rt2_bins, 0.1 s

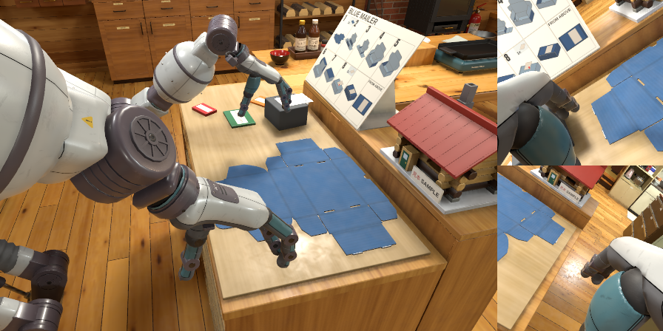R 600 -431 967, 0 0 -100, 100 0 0, 119, tips 21 -13 152, 30 130 154, 6 130 155. L 832 160 909, 0 0 -100, -100 0 0, 119, tips 21 13 152, 30 -130 154, 6 -130 154. Base. Camera 529 -783 1388, 21 79 -57, 96 -26 -1

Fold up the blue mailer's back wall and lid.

0 128 128 128 128 128 128 0 128 128 128 128 128 128 128 128 128 128 128 128 128 128 128 0 128 128 128 128 128 128 128 128 128 126 123 128
